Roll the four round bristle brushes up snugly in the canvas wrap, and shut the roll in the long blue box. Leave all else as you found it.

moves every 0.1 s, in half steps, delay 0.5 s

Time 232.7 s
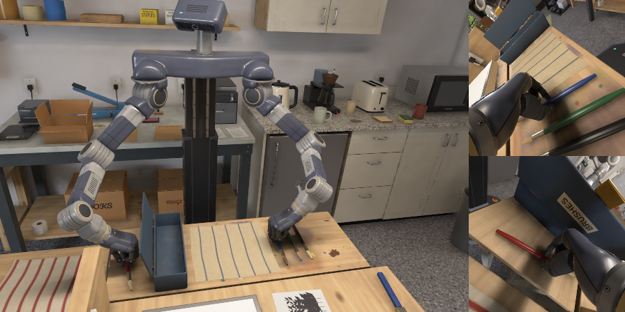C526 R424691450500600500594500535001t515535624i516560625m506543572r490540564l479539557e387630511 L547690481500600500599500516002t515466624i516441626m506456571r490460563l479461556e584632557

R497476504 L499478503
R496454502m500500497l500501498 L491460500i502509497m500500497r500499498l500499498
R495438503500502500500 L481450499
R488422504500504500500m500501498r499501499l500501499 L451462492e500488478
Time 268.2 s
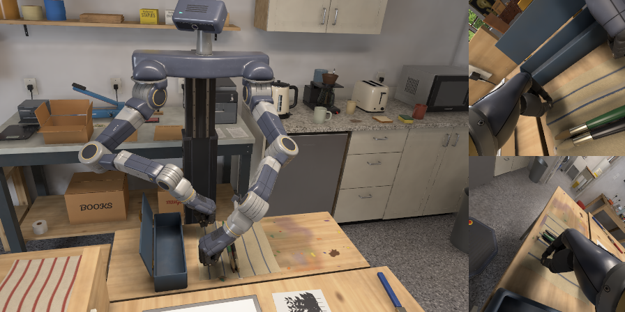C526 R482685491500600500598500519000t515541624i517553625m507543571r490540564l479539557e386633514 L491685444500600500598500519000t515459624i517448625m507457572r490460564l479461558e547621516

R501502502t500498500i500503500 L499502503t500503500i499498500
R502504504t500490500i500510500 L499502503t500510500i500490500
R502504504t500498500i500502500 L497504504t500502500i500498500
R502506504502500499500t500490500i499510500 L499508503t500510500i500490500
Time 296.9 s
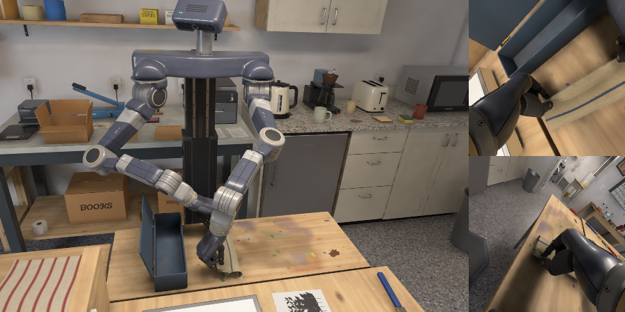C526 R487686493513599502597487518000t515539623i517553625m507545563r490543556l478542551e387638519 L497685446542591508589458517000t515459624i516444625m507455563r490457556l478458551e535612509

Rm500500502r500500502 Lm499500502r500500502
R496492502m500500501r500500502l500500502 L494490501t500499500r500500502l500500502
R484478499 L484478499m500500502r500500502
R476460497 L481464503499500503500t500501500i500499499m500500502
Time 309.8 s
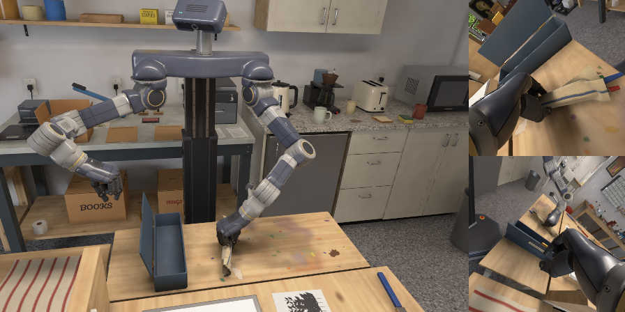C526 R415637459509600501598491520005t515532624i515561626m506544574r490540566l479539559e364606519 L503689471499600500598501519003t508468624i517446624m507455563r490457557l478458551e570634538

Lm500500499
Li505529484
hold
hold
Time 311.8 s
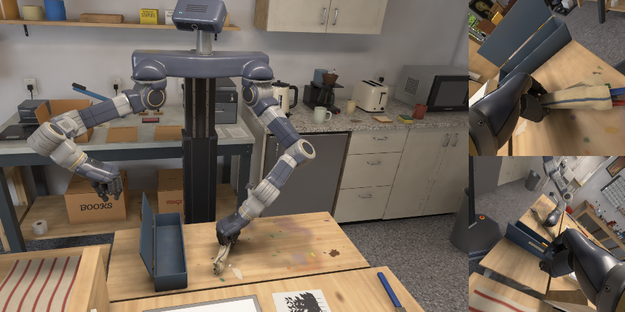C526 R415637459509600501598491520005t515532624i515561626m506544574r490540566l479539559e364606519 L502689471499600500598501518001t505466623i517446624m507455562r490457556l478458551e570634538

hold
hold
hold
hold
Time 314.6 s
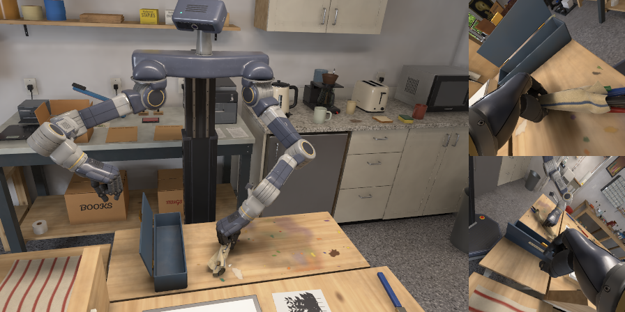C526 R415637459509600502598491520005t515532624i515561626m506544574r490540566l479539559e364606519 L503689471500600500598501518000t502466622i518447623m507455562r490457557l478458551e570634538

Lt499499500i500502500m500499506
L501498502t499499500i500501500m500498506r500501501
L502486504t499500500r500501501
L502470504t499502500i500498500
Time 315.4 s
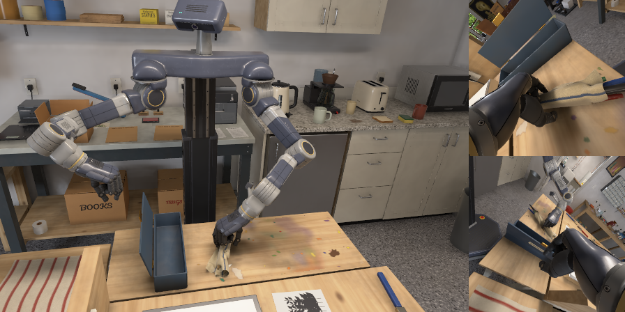C526 R415637459509600501598491520005t515532624i515561626m506544574r490540566l479539559e364606519 L502688471499600500598501518028t516483624i515424625m506457575r490459565l479461560e570634538

L501476502
L502490504
hold
hold
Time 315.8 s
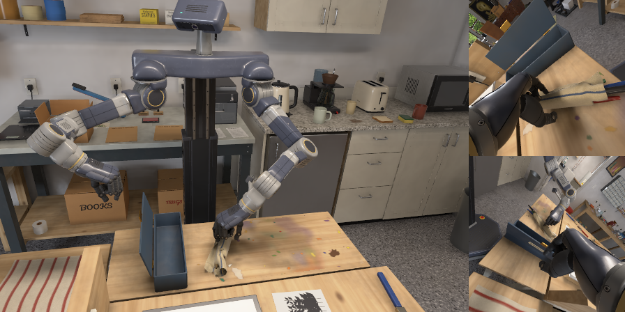C526 R416637459509600502598491520005t515532624i515561626m506544574r490540566l479539559e364606520 L503681471499600500598501518031t515484624i515422625m506456577r490460566l479461560e572631537

hold
R538514521501504502500i500501500 L487498489500502500500t500499500
R574530538499508503500t500499500 L474498476500504500500t500495500i500505500m500500499r500500499l500500499
R588538542499510503500e503532514 L469498471500506500500t500496500i500503500r500500501l501500500
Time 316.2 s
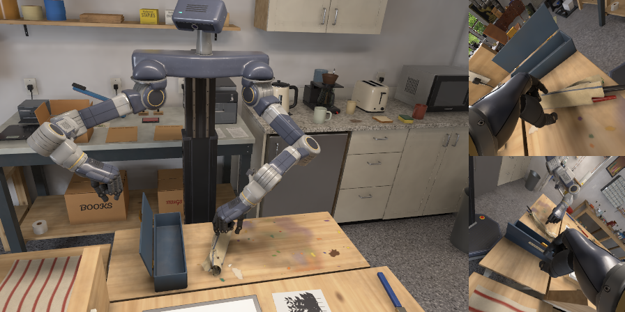C526 R415637459509600501598491520005t515532624i515561626m506544574r490540566l479539559e364606520 L503676471499600500598501518032t515486624i515421625m506457575r490460566l479461560e573629536

R588536542499512503500t500498500i500501500e505526509 L472498472500506500500i500503500r500499500
R588536542499512503500t500499500e509528504 L471496470498504501500t501493499i501507499m500500498r500499498l500500498
R587536545499510503500t500499500i500502500e513528500 L471496470497504499500t500496500i500505500m500500501r499500500l499500500
R587536545501510502500t500499500e515526494 L472496472499506498500t500496500i500504500m500500501r500500501l499500500
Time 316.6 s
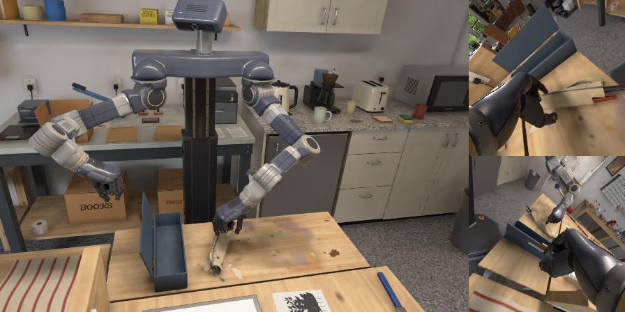C526 R419638460508600502598492519005t515532624i515561626m506544574r490540566l479539559e365607520 L501676470499600500598501518032t515486624i515421625m506457575r490460566l479461560e572628535

R588536542500512500500e519524490 L472496472500506500500t499498501i499503501l500500501
R588536542498512501500t500499500 L469496471498506501500t500497500i500504500r500500501
R586536543499510503500t500499500i499502500 L472496472498504501500t500496500i500505500
R586536543499510503500t500499500 L484498486i500504499
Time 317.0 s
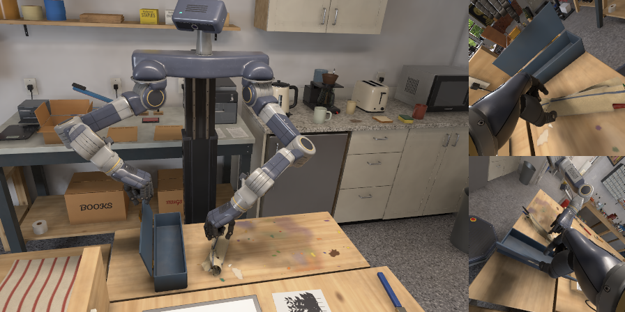C526 R437647469505600501599494511007t515531624i516562626m506544574r490540566l479539559e366614523 L495675463499600500599501514025t515481624i515425625m506457573r490459565l479461559e565625527

R586536543499510503500t500498500e536518470 Lt500493499i500507499m500500498r500500497l501500498
R586538543499512503500i500501500e541518467 Lt500499500i500501500m500499500r500500499l501500500
R585542541498512501500i500501500e549524468 Lt500496499i500505499m500500499r500500499l501500499
R585544541498510501500 Lt500502501i500498501m500500501r500500501l500500501
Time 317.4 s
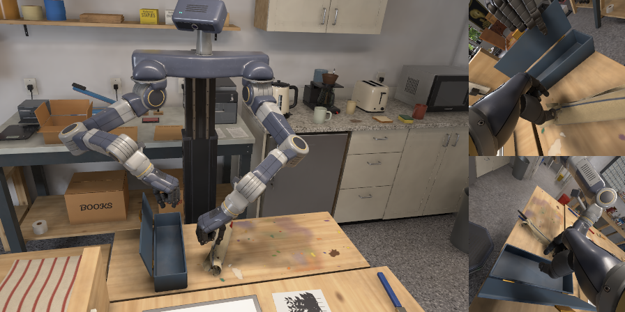C526 R456655477504600501600496502009t515530624i516564626m506544574r490540566l479539559e370619521 L488675456500600500600500509018t515476625i515430626m506457574r490459566l478461559e557622520

R577542539499510503500i500501500 Lm500500501r500500501
R546526523
R515508508
hold
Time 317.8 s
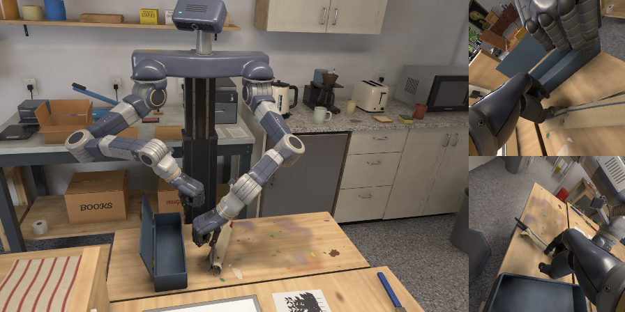C526 R477665487501600500600499493011t515528624i515565626m506544574r490540566l479539559e380625512 L486674454500600500600500509010t515471624i515436625m506457573r490460565l479461559e554621518

hold
hold
hold
L503500501
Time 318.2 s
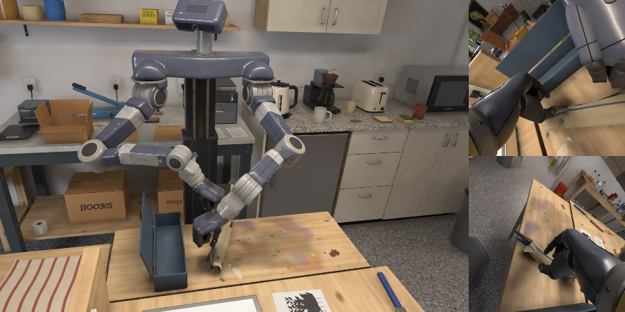C526 R490672493499600500599501488012t515528624i515565626m506544574r490540566l479539559e388629509 L486675454500600500600500509012t515473625i516434626m506457574r490460566l479461559e554621518

hold
hold
hold
R496500527 L499504498500484500500i500499500
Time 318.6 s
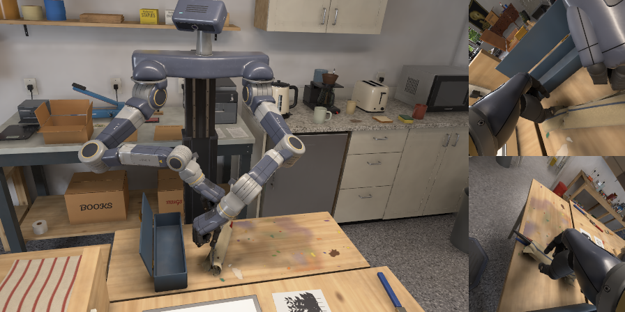C526 R490672493500600500599500488012t515528624i515566626m506544574r490540566l479539559e388629509 L486674454500600500600500509013t515473625i516434626m506457574r490460566l479461559e554621518

R490500550 L498508492500468500500t500501500
R489498560 L497510490500462500500e512506510
R491498557 L496510493500462500500e511504508
R495500534 L496512493500462500500e509506509
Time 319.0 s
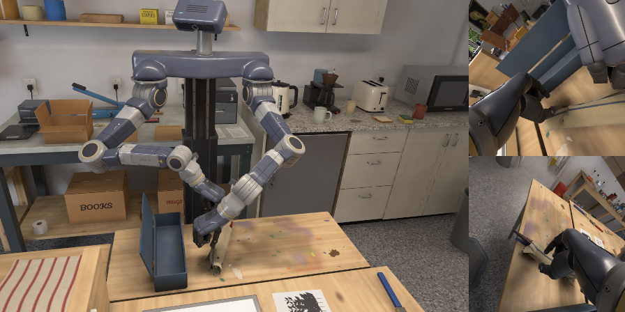C526 R490672493500600500599500488012t515528624i515566626m506544574r490540566l479539559e388629509 L486675454500600500600500509013t515473625i516434626m506457574r490460566l479461559e554621518

R498500513 L495512491498462501500i499499500e509506509
L496510488498462501500
L497512490500462500500t500501500
L496518493500464500500
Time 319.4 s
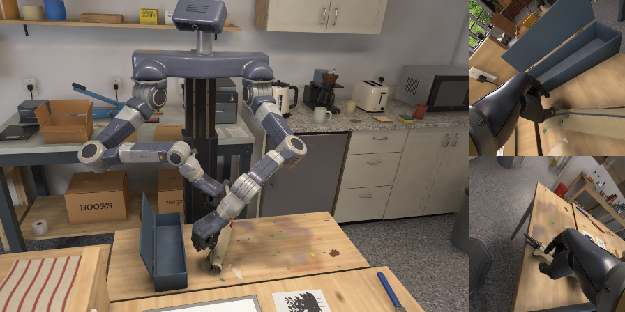C526 R488672503500600500599500488012t515528624i515566626m506544574r490540566l479539559e386632513 L485677452500600500595500531014t515474625i516433626m506456574r490460566l479461559e556623519

L495524496500470500500
L499528498499484498500
L500530500
L501530502
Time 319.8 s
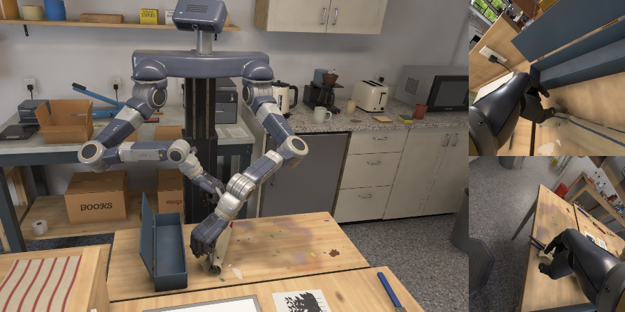C526 R488672505500600500599500488012t515528624i515566626m506544574r490540566l479539559e385632514 L485679449500600500582500557014t515474625i515433626m506456574r490460566l479461559e558624521

L502528504
L501516502
hold
hold
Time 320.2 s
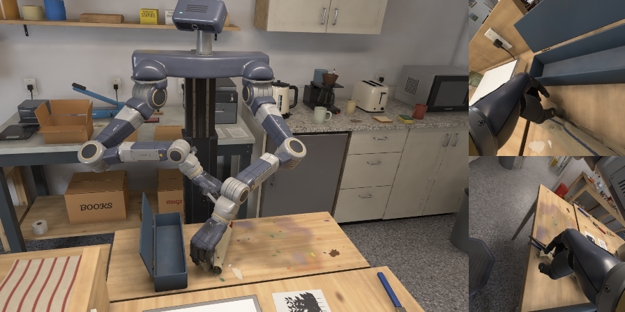C526 R488672505500600500599500488012t515528624i515566626m506544574r490540566l479539559e385632514 L484686448500600500571500570015t515475625i515433626m506456574r490460566l479461559e556626522

hold
hold
hold
hold
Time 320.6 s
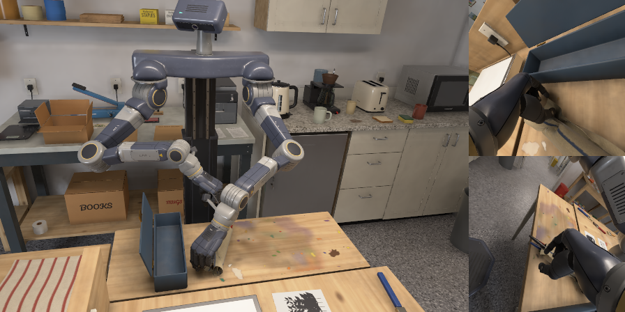C526 R488672505500600500599500488012t515528624i515566626m506544574r490540566l479539559e385632514 L484690448500600500571500570015t515475625i515433626m506456574r490460566l479461559e555628523

hold
hold
hold
hold
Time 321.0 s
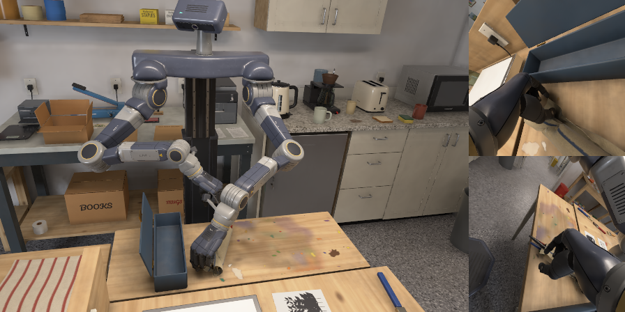C526 R488672505500600500599500488012t515528624i515566626m506544574r490540566l479539559e385632514 L484690448500600500571500570015t515475625i515433626m506456574r490460566l479461559e555628523

hold
hold
hold
hold
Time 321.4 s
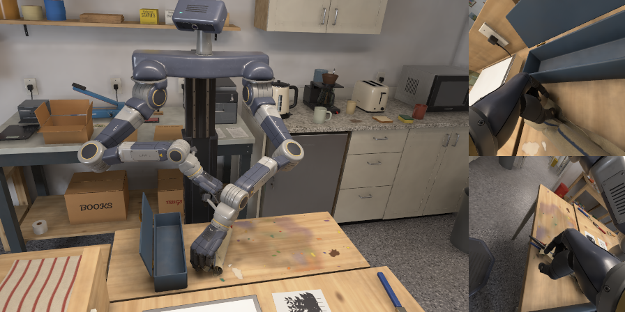C526 R488672505500600500599500488012t515528624i515566626m506544574r490540566l479539559e385632514 L484690448500600500571500570015t515475625i515433626m506456574r490460566l479461559e555628523

L503500505t500497499i500503499
L504502507t501493498i501507498m500500499r500500499l500500499
L505500509t500495500i500505500m500500501r500500501l501500500
L505498506t500497500i500503500m500500501r500500501
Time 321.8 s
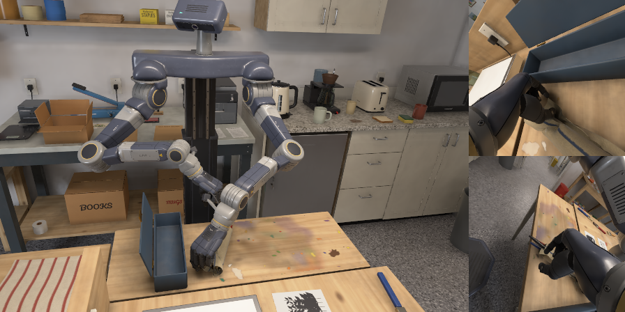C526 R488672505500600500599500488012t515528624i515566626m506544574r490540566l479539559e385632514 L484690448500600500571500570015t515475625i515433626m506456574r490460566l479461559e555628523

L505498506t500498501i500502501m500500501r500500501l500500501
L506500508t500497500i501505500
L506500508500498500500t500496500
L504498507t499496500i500505500
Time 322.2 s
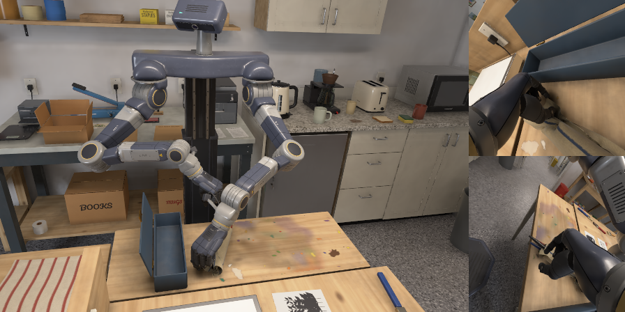C526 R488672505500600500599500488012t515528624i515566626m506544574r490540566l479539559e385632514 L484690449500600500571500570009t515470624i516437625m506456574r490460566l478461559e555628523

L503498505t499496500i500505500
Lt500496500i500505500
Lt500496500i501506500
Lt500496500i501505499
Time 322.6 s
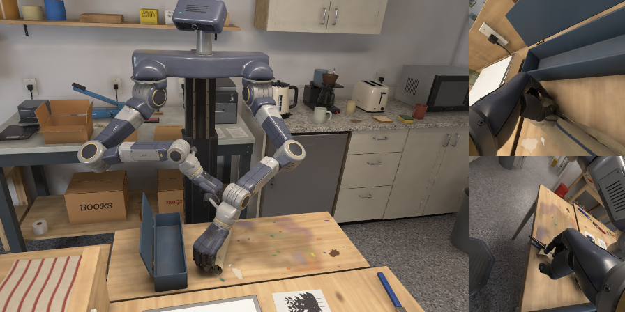C526 R488672505500600500599500488012t515528624i515566626m506544574r490540566l479539559e385632514 L486690450500600500571500570004t515467624i516440626m506457575r490460567l478461560e557629524

Lt500496500i501505499
Lt500494500i501506499
Lt500493499
Lt500494499i500502499
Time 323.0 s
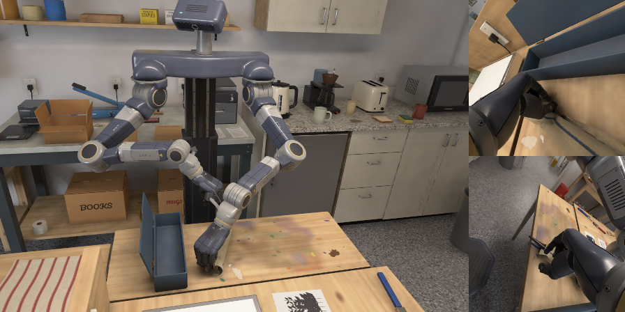C526 R488672505500600500599500488012t515528624i515566626m506544574r490540566l479539559e385632514 L486690450500600500571500571000t515462624i516446626m506457575r490460567l478461560e557629525

Lt501492497i501507498m500500499r500500499l501500499
Lt501488496i501512496m500500497r500500497l501500497
Lt502486495i503515495
L500492504m500500497r500500497e504492495
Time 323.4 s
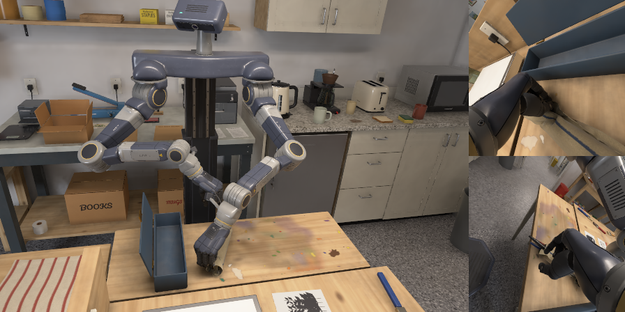C526 R488672505500600500599500488012t515528624i515566626m506544574r490540566l479539559e385632514 L486690450500600500571500571000t515461626i517447626m506457575r490460567l478461560e557629525

L502482504m500500497r500500497l501499497
L504474503i500514495m500500497
L504474503m500500497r500500497
L504474503m500500497r500500497l500500498
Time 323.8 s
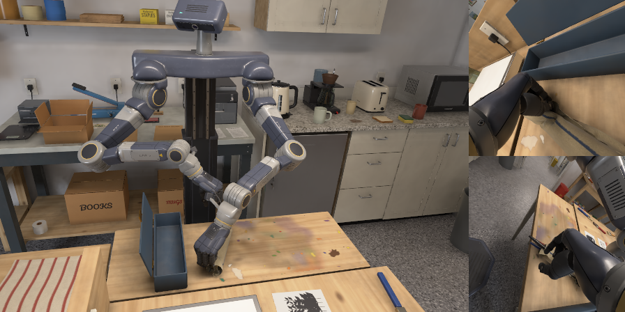C526 R488672505500600500599500488012t515528624i515566626m506544574r490540566l479539559e385632514 L486690450500600500571500571000t514460625i516447626m506456573r490460565l479461558e557629525

L502472504m500500497l500500498
L501480502m500500497r500499497l500500498
L501490502m500500497l500499498
Lm500500497r500499498
